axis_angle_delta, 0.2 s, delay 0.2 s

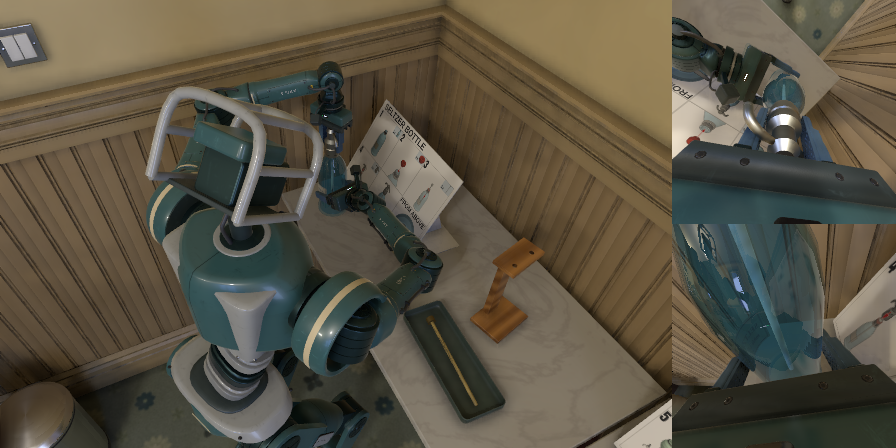R 529 236 857, 22 90 -39, 97 -24 0, 86. L 527 233 1026, 0 0 -100, -3 100 0, 44. Base. Camera -302 -517 1863, 52 46 -72, 66 -75 -1

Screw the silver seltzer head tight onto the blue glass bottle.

right position: -0.3 -0.1 0.1; rotation: -0.12 -0.03 0.99 3.0; gripper: 11.0
left position: 0.0 -0.1 0.2; rotation: 0.65 0.37 0.67 0.5; gripper: 9.3
